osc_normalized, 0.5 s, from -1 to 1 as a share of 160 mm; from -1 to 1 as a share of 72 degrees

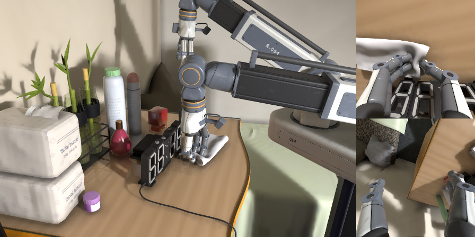R 300 -554 185, 6 -8 -99, 39 92 -6, 126, tips 0 -75 146, 12 74 147, -12 74 147. L 467 -239 20, -11 -6 -99, 87 47 -12, 14, tips 0 15 145, 12 -16 146, -12 -16 146. Camera 929 377 476, -50 -76 -41, -84 55 1

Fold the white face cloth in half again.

[0.000, 0.000, 0.000, 0.000, 0.000, 0.000, -1.00, 0.000, 0.000, 0.000, 0.000, 0.000, 0.000, 0.000, 0.000, 0.000, -0.011, -0.005, 0.040, 0.000, 0.000, 0.000, 0.99, 0.000, -0.018, 0.000, 0.000, 0.014, -0.003, 0.000, 0.015, -0.004]
